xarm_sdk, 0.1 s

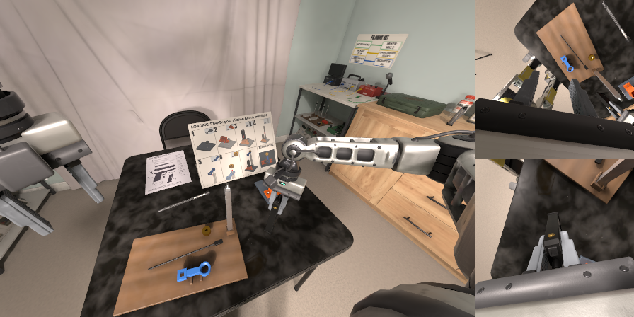R 359 -256 850, -14 20 -97, 80 60 0, 21. L 334 142 1089, 0 0 -100, 57 -82 0, 50. Base. Camera 121 -32 1284, 74 -29 -61, -36 -93 0
right.set_servo_cartesian([359.2, -255.9, 850.0, 179.8, -14.0, 126.7])
right.set_gripper_position(160)
left.set_servo_cartesian([333.7, 142.2, 1089.2, 180.0, 0.0, 34.7])
left.set_gripper_position(386)
base.move(0.0, 0.0, 0.0)

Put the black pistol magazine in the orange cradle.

right.set_servo_cartesian([377.9, -269.6, 886.1, 179.9, -11.5, 120.2])
right.set_gripper_position(0)
left.set_servo_cartesian([333.6, 142.4, 1089.1, 179.9, 0.0, 34.7])
base.move(-0.2, 0.0, 0.0)
